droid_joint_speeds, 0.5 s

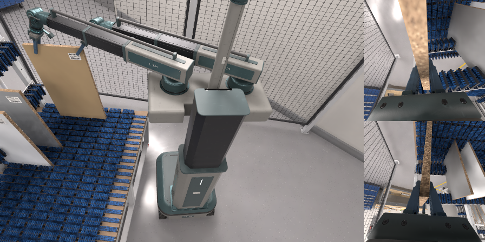R joints -65 185 220 13 -56 -16, 404 705 1173, 7 58 -81, -98 20 6, 19. L joints 60 209 205 -9 -74 19, 455 957 1139, 0 31 -95, -98 20 6, 19. Torso joints 879. Camera -801 306 2076, 60 -14 -79, -10 -99 10

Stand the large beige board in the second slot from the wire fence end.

[0.00, 0.000, 0.000, -0.01, 0.00, 0.00, 0.99, 0.00, -0.001, -0.001, 0.01, 0.01, 0.02, 1.00, 0.001]
